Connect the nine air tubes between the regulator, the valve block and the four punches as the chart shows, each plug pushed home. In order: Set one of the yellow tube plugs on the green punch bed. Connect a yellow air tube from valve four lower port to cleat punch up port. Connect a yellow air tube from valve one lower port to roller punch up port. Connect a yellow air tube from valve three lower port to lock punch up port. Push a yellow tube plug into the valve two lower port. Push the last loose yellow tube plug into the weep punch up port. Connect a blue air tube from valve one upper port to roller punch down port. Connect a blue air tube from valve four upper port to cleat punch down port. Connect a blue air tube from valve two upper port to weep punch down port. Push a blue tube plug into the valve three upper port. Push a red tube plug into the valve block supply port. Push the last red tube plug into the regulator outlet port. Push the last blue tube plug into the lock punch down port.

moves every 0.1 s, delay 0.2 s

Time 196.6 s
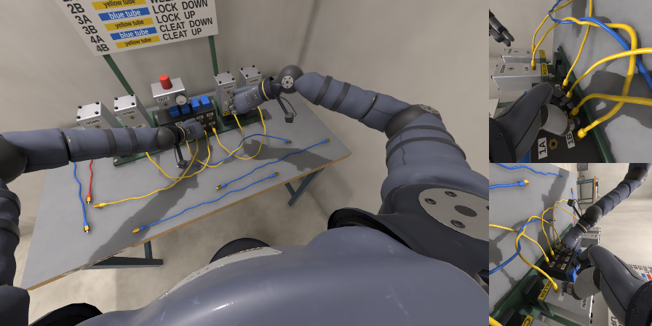C559 R493606371464571560415501448013t515527624i515566625m506544574r490540566l479539559e599572318 L445639369468574559412500452011t516472625i516435626m507456569r490459561l478461556e394557282

L506486489m500499501r500500502l500500502
L506480484r500500502e494482497
L503478480500499500500e491480492
L496479478501496500500r500501501e486485487
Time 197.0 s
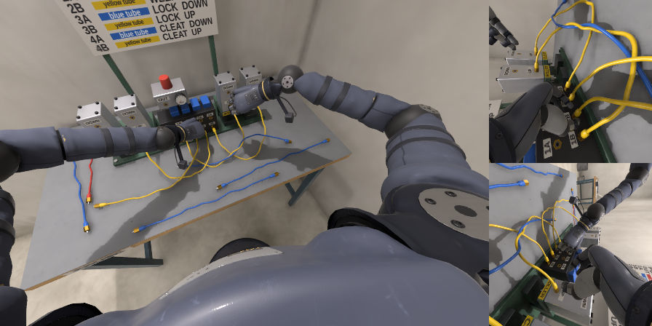C559 R493606371464571560415501448013t515527624i515566625m506544574r490540566l479539559e599572318 L446636366468574559412500452012t515472625i515434625m507457574r490459564l479461558e393554281

L487482476502494500500e482490482
L480483475502493499500
L476482476502492499500
L474482476502491499500
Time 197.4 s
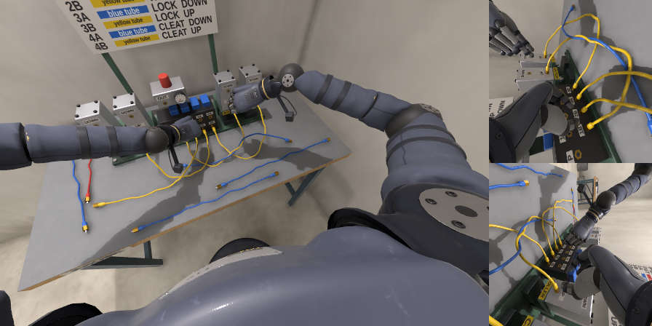C559 R493604371464571560415501448013t515527624i515566625m506544574r490540566l479539559e598572318 L445625357465573558415501448012t515472625i515434625m507456574r490460566l479461559e387546275

L475482475502491500500
L476484475502492500500
L476484476503492500500e483495471
L475484476503491500500e485494471
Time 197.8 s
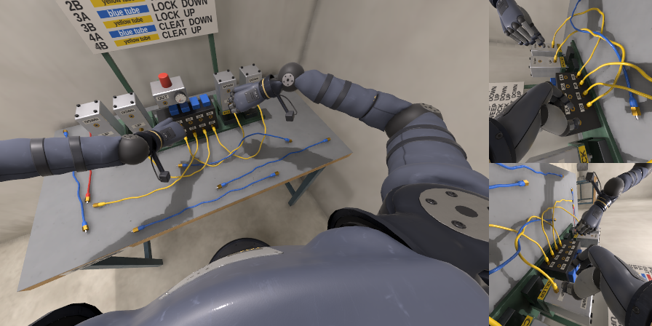C559 R493604371464571560415501448013t515527624i515566625m506544574r490540566l479539559e599572318 L434617346459572556422504437012t515472625i515434625m507456574r490460566l479461559e377544263

L475486477502490500500e486496472
L477491478501489500500e489500476
L479497480500489500500e492502481
L480502481500488501500e493510483
